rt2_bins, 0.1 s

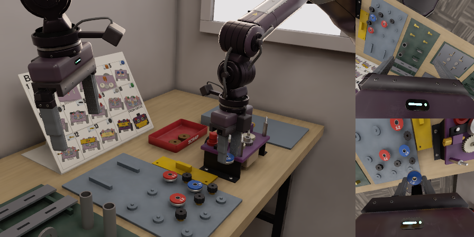R 423 -85 124, 0 0 -100, -14 -99 0, 39. L 523 288 303, -4 -14 -99, -36 92 -12, 110. Base. Camera 85 652 541, 51 -77 -38, -82 -57 3

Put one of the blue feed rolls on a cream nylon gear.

0 133 109 137 128 128 106 170 128 128 128 128 128 128 0 128 128 128
